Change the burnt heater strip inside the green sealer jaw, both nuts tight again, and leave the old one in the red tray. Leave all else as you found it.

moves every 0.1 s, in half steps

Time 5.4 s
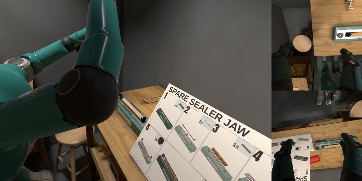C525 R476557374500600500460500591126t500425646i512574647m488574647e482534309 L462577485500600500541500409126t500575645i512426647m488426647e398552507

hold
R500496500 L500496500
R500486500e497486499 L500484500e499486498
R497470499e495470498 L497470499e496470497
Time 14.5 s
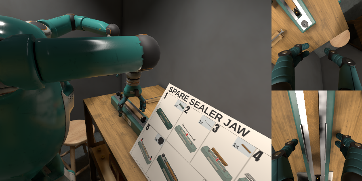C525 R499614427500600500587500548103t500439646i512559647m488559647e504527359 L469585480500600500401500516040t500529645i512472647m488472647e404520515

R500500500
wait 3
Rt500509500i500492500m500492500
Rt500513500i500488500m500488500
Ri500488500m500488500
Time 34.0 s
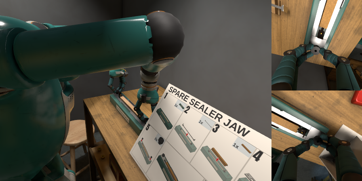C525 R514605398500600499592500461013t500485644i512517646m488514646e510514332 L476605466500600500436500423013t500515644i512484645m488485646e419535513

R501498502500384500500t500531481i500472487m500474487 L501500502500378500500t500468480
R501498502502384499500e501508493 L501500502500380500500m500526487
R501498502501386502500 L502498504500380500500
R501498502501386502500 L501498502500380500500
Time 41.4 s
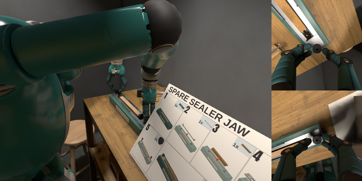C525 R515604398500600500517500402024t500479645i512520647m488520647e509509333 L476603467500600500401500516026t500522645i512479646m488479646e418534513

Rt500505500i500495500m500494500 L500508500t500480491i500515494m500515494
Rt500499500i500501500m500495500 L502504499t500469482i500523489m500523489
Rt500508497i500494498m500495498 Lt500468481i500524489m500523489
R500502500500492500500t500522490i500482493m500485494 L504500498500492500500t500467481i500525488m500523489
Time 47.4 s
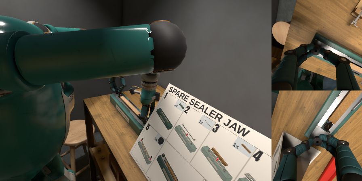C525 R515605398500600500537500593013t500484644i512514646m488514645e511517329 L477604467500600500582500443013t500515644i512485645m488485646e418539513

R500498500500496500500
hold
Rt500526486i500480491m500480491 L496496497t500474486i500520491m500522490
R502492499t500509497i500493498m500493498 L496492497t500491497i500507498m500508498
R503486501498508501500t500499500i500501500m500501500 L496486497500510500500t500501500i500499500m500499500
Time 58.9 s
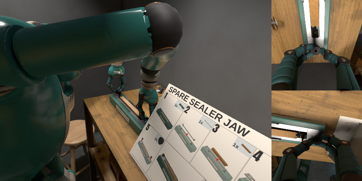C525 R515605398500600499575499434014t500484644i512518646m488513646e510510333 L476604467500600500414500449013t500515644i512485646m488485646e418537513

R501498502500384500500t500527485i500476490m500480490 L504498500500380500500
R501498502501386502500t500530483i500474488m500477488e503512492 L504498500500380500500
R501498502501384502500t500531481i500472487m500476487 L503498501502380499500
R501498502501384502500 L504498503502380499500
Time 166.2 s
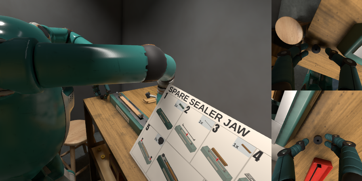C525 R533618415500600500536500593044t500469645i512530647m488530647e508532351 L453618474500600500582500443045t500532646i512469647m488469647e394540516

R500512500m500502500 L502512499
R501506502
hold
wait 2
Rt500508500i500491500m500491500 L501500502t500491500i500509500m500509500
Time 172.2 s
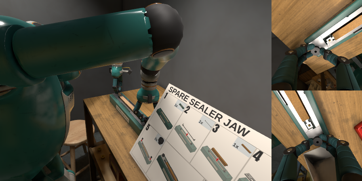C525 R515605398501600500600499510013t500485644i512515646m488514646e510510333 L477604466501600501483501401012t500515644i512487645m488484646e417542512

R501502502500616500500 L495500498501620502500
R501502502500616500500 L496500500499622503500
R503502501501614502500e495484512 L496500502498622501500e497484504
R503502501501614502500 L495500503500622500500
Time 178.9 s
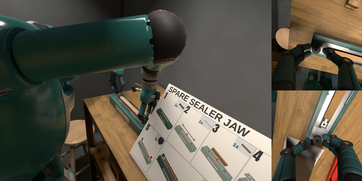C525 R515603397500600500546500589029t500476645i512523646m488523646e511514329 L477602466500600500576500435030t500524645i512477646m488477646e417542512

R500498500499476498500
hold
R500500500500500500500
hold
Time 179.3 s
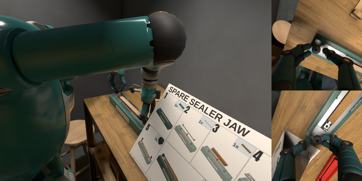C525 R515603397500600500536500593030t500476645i512523646m488523646e511514329 L477602466500600500582500443030t500524645i512477646m488477646e417542512

hold
R500506500t500503500i500497500m500496500 L500506500t500497500i500503500m500504500
R500512500t500508500i500493500m500493500 L500512500t500492500i500507500m500507500
Rt500509497i500494498m500493498 L499510498t500491497i500506498m500507498
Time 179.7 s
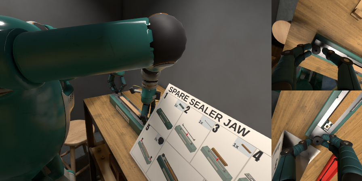C525 R515604397500600500536500593025t500478645i512521646m488521646e511515329 L477604466500600500582500443025t500522645i512479646m488480646e417543512

Rt500502500i500498500m500498500 Lt500498500i500502500m500502500
Ri500496501m500496501 Li500504500m500501500
R500500500500508500500t500497501i500498501m500501501 L500500500500508500500t500490497i500507498m500508498
R500500500500548500500i500496501m500501500e497492504 L500500500500548500500t500476489i500518493m500519493
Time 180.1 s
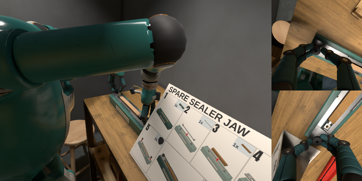C525 R515604398500600500538500592020t500480645i512517647m488518647e511515329 L477604466500600500581500441019t500519645i512483646m488483646e417543512

R497502499500590500500t500508497i500494497m500493497 L500500500500594500500t500472486i500520491m500521491
R498500501500610500500t500523490i500484493m500481493e496486506 L498498501500616500500t500476488i500517493m500518492
R500500500500616500500t500534481i500475487m500472487 L498498501500620500500t500474487i500519492m500521491
R502498499500616500500t500532481i500474486m500471486 L498498501500620500500t500471484i500521491m500523490
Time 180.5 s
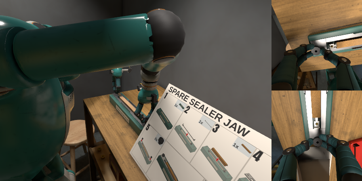C525 R515605398500600500591500541014t500484644i512514646m488516646e510513331 L476604466500600500516500401014t500516644i512486645m488485646e417541512

R502498499500616500500t500532481i500473486e496484506 L499498503500620500500t500468481i500523489m500526488
R502498499500616500500 L499498503502620499500t500467480i500525488m500527487
R502498499500616500500e495482509 L497496504502620499500i500524488
R501498497500616500500i500474487m500472486 L498498505500620500500m500526487
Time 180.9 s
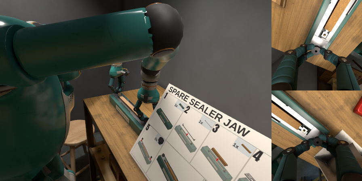C525 R515605398500600500591500458013t500484644i512513645m488515646e510510333 L476604466500600500433500426013t500516644i512486645m488485646e417540512

R501498497500616500500 L501498506500620500500
R499498498500616500500e492482511 L501498506502620499500e498484501
R500498500500608500500 L501498506502612499500
R499498498500568500500 L501498506500570500500
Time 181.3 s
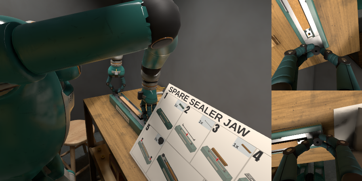C525 R515605398501600500529500404013t500484644i512513645m488515646e508506335 L476604466500600500400500504013t500516644i512486645m488485645e417537512

L503498505500526500500
hold
hold
R499492498t500525487i500480491m500478491 L502492504t500474486i500519492m500520491
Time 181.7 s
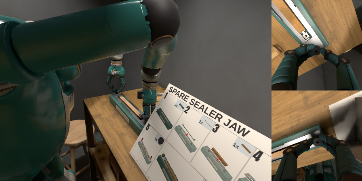C525 R515605398501600500518500402013t500484644i512513645m488515646e508506336 L476604466500600500401500516013t500516644i512486645m488485645e417537512

R499486498501492502500t500509497i500493498m500492498 L502486504502490499500t500491497i500507498m500507498
R497486499500452500500t500499500i500501500m500501500e501494493 L502486504502448499500t500501500i500499500m500499500
R497488499500408500500t500498500i500502500m500502500e502502490 L501488502500404500500t500502500i500499500m500499500
R497490499500388500500t500498499i500503499m500503499e503510488 L500490500500382500500t500503499i500498499m500498499
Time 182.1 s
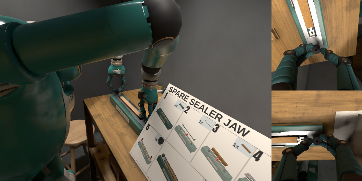C525 R515603398500600500559500420019t500481645i512516646m488518647e509506334 L476602467500600500405500469018t500518645i512483646m488483646e417537513

R499494498500384500500t500497499i500503499m500504499e505514487 L500494500500378500500t500504499i500497499m500497499
R499504498500384500500 L499502498500380500500t500505501i500495500m500495500
R500504500500384500500i500502500 L502502499500380500500i500494501m500495501
R500500500500386500500t500501500i500502500m500502500e505512491 L504498498500380500500t500503501i500495501m500496501
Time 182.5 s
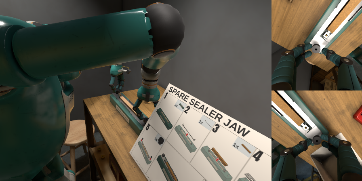C525 R515603398500600500600500493024t500479644i512518645m488521646e510510332 L476602466500600500465500406027t500523645i512479646m488479646e417539512

R499498498500386500500t500499501i500504501m500502501 L502500499499380498500
R499498498500384500500t500498501i500504501 L502500499499380498500
R502500499500384500500e504510494 L502500499500380500500
R502500499500386500500t500498501i500502500m500501500 L503500501500380500500
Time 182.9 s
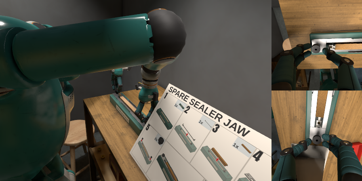C525 R515603398500600500570500571028t500477645i512522646m488523647e511513330 L477602466500600500552500414030t500524645i512477646m488477647e418541512

R502500499500392500500t500498501 L500500504500388500500e498500501
R500498500500432500500i500501500 L501498502500430500500
L500498500500474500500
R500500500
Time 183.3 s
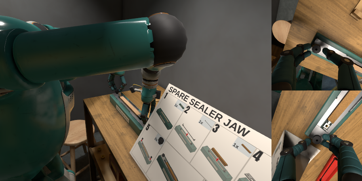C525 R515603397500600500537500593030t500476645i512523646m488523646e511514329 L477602466500600500583500444030t500524645i512477646m488477647e418541512

R500500500500500500500
R500500500
Rt500504500i500497500m500496500 L500500500t500497500i500504500m500504500
R500506500t500508500i500493500m500493500 L500506500t500490500i500510500m500505500
R500512500t500510497i500493498m500493498 L500512500m500505500
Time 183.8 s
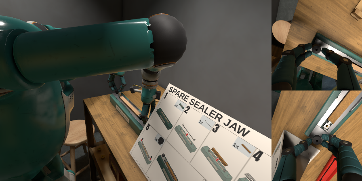C525 R515604397500600500536500593022t500480646i512519646m488519646e511515329 L477603466500600500582500443021t500519645i512482647m488480647e417541512

Rt500503500i500498500m500498500 Lt500496500i500505500m500505500
Rt500499500i500499500m500496500 Lt500502500i500499500m500505500
Ri500502501 Lt500499500i500501500m500502500
R500502500500508500500 L497504499500508500500t500485494i500512496m500510496
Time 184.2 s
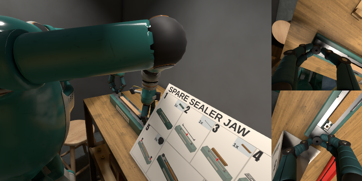C525 R515604397500600500537500593019t500480645i512518646m488516646e511515329 L477604466500600500582500443018t500519646i512483647m488484647e417542512

R498502501500548500500t500509497i500494498m500495498 L499502498500550500500t500471486i500522491m500518492
R498500501500590500500t500521491i500485494m500487494e495488509 L497500499500594500500t500470484i500523490m500520491
R498498501500610500500t500520492i500486495m500488495 L497500499500614500500t500469482i500525488m500521490
R499498503500614500500m500488495 L497500499500620500500t500467480i500528486m500524488
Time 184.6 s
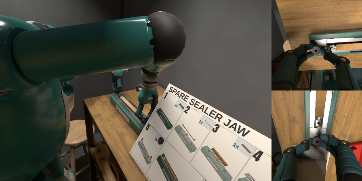C525 R515605397500600500586500551015t500483645i512517646m488515646e511514330 L477604466500600500528500404013t500515645i512484646m488486646e417541512

R499498503500616500500t500521490i500484494m500485494e496484511 L498500501500620500500t500466478i500529485m500525487
R499498503500616500500t500524487i500482492m500482492 L498500501500620500500t500466479
R502498504500616500500t500527485i500479491m500479490 L498498501500620500500
R502498504500616500500t500530482i500476489m500477488e495484509 L498498501500622500500
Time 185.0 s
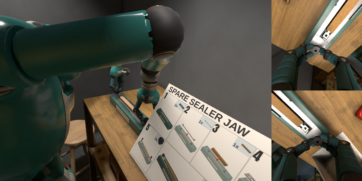C525 R515605398500600500598500478014t500484644i512516645m488514646e510511332 L476604466500600500452500412013t500515644i512485646m488486646e417539512

R504498503500616500500t500533480i500474488m500474487 L499498503500622500500
R504498503500616500500t500532480 L499498503500620500500
R504498503499616498500e493482512 L501498502500620500500
R504498503499606498500 L501498502501612502500
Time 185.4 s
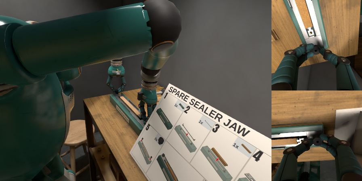C525 R515605398500600499538499407013t500485644i512516645m488514645e509508334 L476604467501600500400501494013t500515644i512485646m488486646e417538512

R503496501502568499500 L501498502500570500500
L500500500500526500500t500468481i500528486m500523488
R502498499500504500500 Lt500473485i500523489m500519491
Lt500476488i500521491m500517493
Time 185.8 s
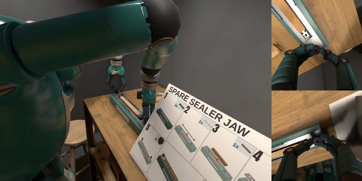C525 R515605398500600500518500402013t500485644i512516645m488514645e508507335 L476604467501600500401501515013t500515644i512484646m488486646e417537513

R502496499t500525487i500480492m500480491 L500498500t500481492i500516494m500513495
R502490499t500509497i500493498m500493498 L500492500t500493497i500506498m500505498
R504486498502492499500t500499500i500501500m500501500 L500486500500492500500t500501500i500499500m500499500
R502486499502452499500t500498500i500502500m500502500e500496491 L499488498500450500500t500502500i500498500m500498500
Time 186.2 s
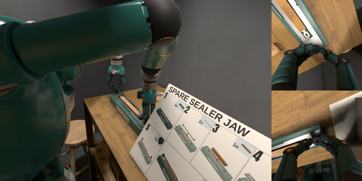C525 R515604398500600500525500403017t500482645i512517646m488516646e509507335 L476603467501600500400501508017t500517645i512482647m488484646e417537513

R500488500500408500500t500498499i500503499m500503499e503504492 L501490497500404500500t500502499i500498499m500498499
R499496498498388501500t500497499i500504500m500503499e505514491 L499498498500384500500t500503499i500497499m500496499e504500498
R499504498498384501500 L499504498498380501500t500505500i500495500m500494500
R500502500500384500500 L502500499498380501500t500505501i500495500m500494501
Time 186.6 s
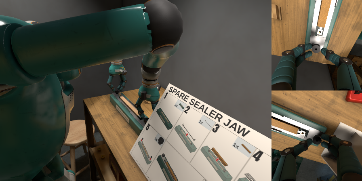C525 R515603398500600500588500452023t500479644i512520646m488519645e509509333 L476602466500600500428500430024t500521644i512479646m488480646e417537512

R497502499500386500500t500498500m500503500e505514491 L502502499500380500500t500504501
R499500498500386500500t500498501i500502501m500503501 L502500499500380500500
R499500498500384500500t500497501m500503501e503510492 L502498499500380500500
R501500497500384500500 L502500499500382500500t500501500
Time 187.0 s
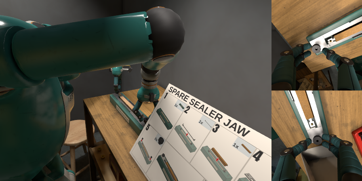C525 R515603398500600500594500535028t500477645i512522647m488522646e510512331 L476602466500600500510500400030t500524645i512477646m488477646e417539512

R502498499500384500500t500498501i500501500 L502500499500382500500
R502502499500386500500i500501500m500501500e504510494 L501500502500380500500
R502500499500394500500 L501500502500388500500
R500500500500432500500i500501500 L501500502500430500500e498496501
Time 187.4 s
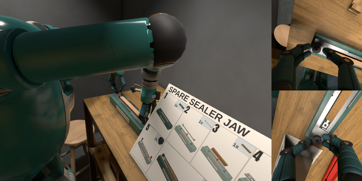C525 R515603397500600500541500591030t500475645i512523647m488523646e511514329 L477603466500600500580500439030t500524645i512477646m488477646e417541512

L500498500500474500500
R500498500500496500500
L500502500500500500500
hold
R501500502t500504500i500496500m500497500 L500500500t500496500i500504500m500504500
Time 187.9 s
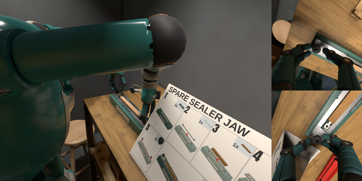C525 R515603397500600500536500593031t500475645i512523647m488523646e511515329 L477602467500600500583500444030t500524645i512477646m488477646e417540512

R500506500t500508500i500493500m500493500 L500506500t500492500i500507500m500507500
R500512500t500509497i500493498m500493498 L500510500t500491497i500507498m500507498
Rt500502500i500497500m500498500 L500508500t500498500i500502500m500502500
Ri500495500m500496500 L498504501t500502500i500504500m500504500
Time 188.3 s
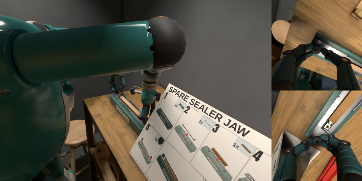C525 R515605397500600500536500593019t500482644i512517646m488518645e511516329 L477604466500600500582500443019t500519644i512482646m488483646e417541512

Rt500502500i500499500m500499500 Lt500492498i500506499m500506499
R500500500500508500500t500517493i500488495m500488496 L498502501500508500500t500477490i500517494m500517494
R500500500500548500500t500530483i500479489m500479490 L500500500500550500500t500465480i500525488m500525488
R498500501500590500500t500534479i500475487m500475488e498488505 L500498500500594500500t500465479i500526487m500525487
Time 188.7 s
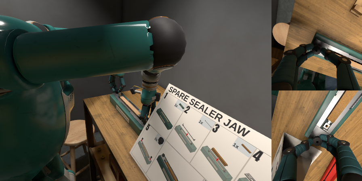C525 R515605397500600500550500587014t500484644i512515645m488515645e511516329 L477604466500600500573500431015t500517644i512484646m488486645e417541512

R499498503500610500500t500532480 L498498501500616500500t500466479i500527486m500525487
R499498503500614500500t500532480i500475488m500475488 L498498501502620499500t500467480
R501498502500616500500t500532481e497486508 L498498501502620499500
R501498502500616500500 L497498499500620500500
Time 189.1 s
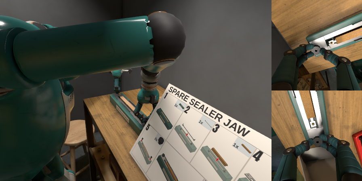C525 R515605398500600500595500532013t500485643i512514645m488515645e511513331 L476604466500600501505501400014t500516644i512485645m488486645e418539512

R501498502500616500500 L497498499498620501500
R501498502500616500500e495484512 L497498499500620500500
R501498502500616500500 L498498501500620500500
R501498502500616500500 L498498501500620500500
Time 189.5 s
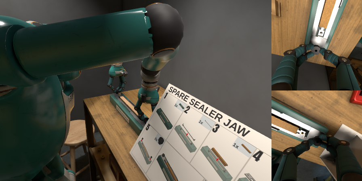C525 R515605398500600500580500440013t500485643i512514645m488515645e510510333 L476604466501600500419501442013t500516644i512485645m488486645e417538512

R503498501500616500500e495484512 L498498501500620500500
R503498501500608500500 L498498501501612502500
R503498501500568500500 L500498500501572502500
hold
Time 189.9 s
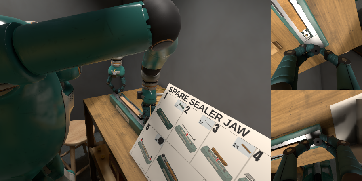C525 R515605398500600500520500402013t500485643i512515645m488515645e509508335 L476604467500600501401500513013t500516644i512485645m488486645e417537512

hold
hold
R500492500t500517492i500486495m500487495 L499492498t500482492i500515494m500514494
R500486500500492500500t500499500i500499500m500499500 L499488498500492500500t500499500i500501500m500501500
R500486500500452500500t500499500i500501500m500501500 L499486498500452500500t500501500i500499500m500499500
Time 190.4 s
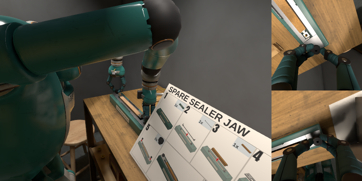C525 R515605398500600500519499402014t500484644i512515646m488515645e509507335 L476604467500600500401500514014t500516644i512484646m488485646e417537512

R498490501502410499500t500498500i500502500m500502500e502504490 L499488498500406500500t500502500i500498500m500498500e500492500
R497496499500388500500t500497499i500503499m500503499e504510489 L498494496500384500500t500502499i500497499m500497499
R497502499498384501500 L499504498498380501500i500496500m500497500
R499504498498384501500e506516490 L500504500498380501500t500504500i500496500m500495500
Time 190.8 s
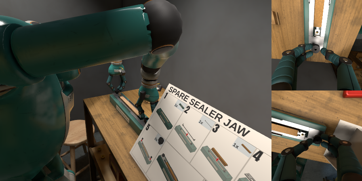C525 R515603398501600500582500443022t500480644i512519646m488519645e510510333 L476602466500600500421500439021t500520644i512481646m488482646e418537512

R501500497500386500500i500501499 L502500499500380500500
R499498498500386500500t500500501i500501500m500501500 L502498499502380499500m500496501
R498500496500386500500e503512492 L502500499500380500500t500502501i500498501
R501500497500384500500t500498501i500502501m500502501 L503502501499380498500t500502501
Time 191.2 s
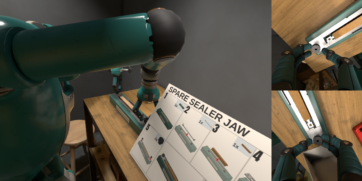C525 R515603398501600500597499524023t500480644i512520645m488520645e510512330 L476602466500600500499500400027t500522644i512478646m488478646e418538512

R502500499500384500500t500497501i500503501m500503501 L503500501499380498500m500499500
R502502499498386501500e503510496 L501500502500382500500i500499500m500499500
R502500499500394500500t500497501i500502501 L501500502500390500500
R500500500500432500500 L500500500500430500500t500501500
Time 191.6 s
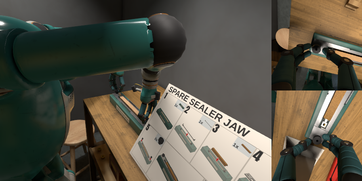C525 R515603398500600500547500588028t500477645i512522646m488522646e511515329 L477603466500600500575500434030t500524645i512477647m488477647e417540512

R499500498500474500500 L500500500500474500500
hold
hold
R500506500t500504500i500496500m500497500 L500506500500500500500t500496500i500504500m500504500
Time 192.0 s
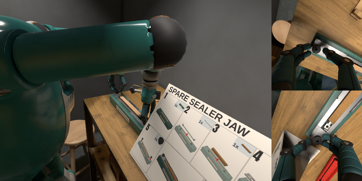C525 R515603397500600500536500593030t500476645i512523647m488523646e511515329 L477603466500600500582500443031t500525645i512477647m488477647e417540512

R500512500t500508500i500493500m500493500 L500512500t500492500i500507500m500507500
Rt500509497i500493498m500494498 Lt500491497i500507498m500507498
R500502500t500502500i500497500m500498500 L500502500t500498500i500502500m500503500
Rt500501500i500496500m500501500 Lt500502500i500504500m500504500
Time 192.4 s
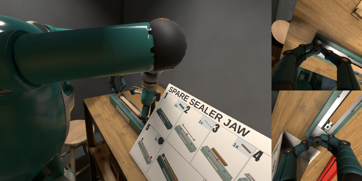C525 R515605397500600500536500593018t500482644i512517646m488518646e511516329 L477604466500600500583500444019t500519645i512482646m488482646e417541512

R500498500500508500500t500507498i500495499m500495499 L498500501500508500500t500494498i500504499m500504499
R500498500500548500500t500521490i500484493m500484494 L500500500500550500500t500479491i500515494m500515494
R500500500500590500500t500530484i500477489m500476490e497486508 L499500498500594500500t500467482i500523489m500523489
R501498502500610500500t500523488i500481492m500482493 L499498498500616500500t500465479i500526487m500525487
